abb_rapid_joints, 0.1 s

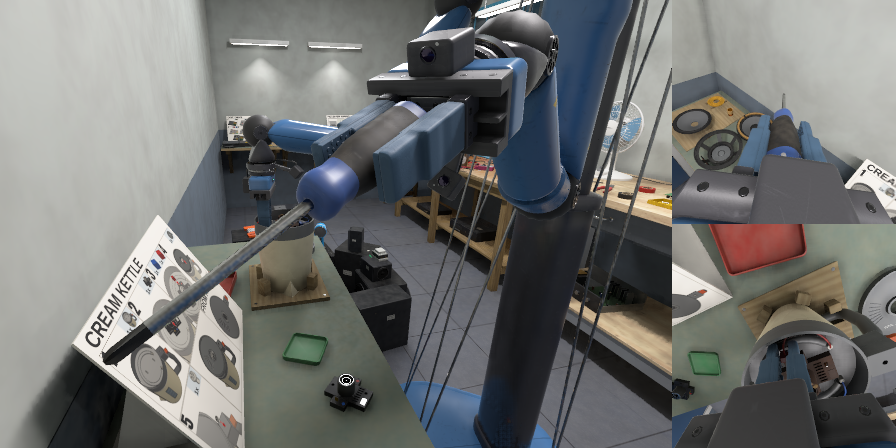R joints -11 23 77 0 -100 15, 565 -125 199, 0 0 -100, -8 -100 0, 11. L joints 42 -4 134 0 -58 0, 443 542 470, 71 64 -31, 67 -74 0, 33. Torso joints 842. Base. Camera 480 739 507, -10 -93 -35, -99 11 1
T_ROB_R: MoveAbsJ [-10.6,22.8,76.8,-0.2,-99.5,15.1], vmax, fine, tool0;
T_ROB_R: g_MoveTo 11.2;
T_ROB_L: MoveAbsJ [41.9,-4.3,134.5,0.0,-58.0,0.3], vmax, fine, tool0;
T_ROB_L: g_MoveTo 33.2;
Set_torso [842.3];
Set_base [0.0,0.0,0.0];

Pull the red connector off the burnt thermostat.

T_ROB_R: MoveAbsJ [-10.6,22.8,76.6,-0.1,-99.5,15.1], vmax, fine, tool0;
T_ROB_R: g_MoveTo 26.2;
T_ROB_L: MoveAbsJ [41.9,-4.3,134.4,-0.1,-58.0,0.4], vmax, fine, tool0;
T_ROB_L: g_MoveTo 0.3;
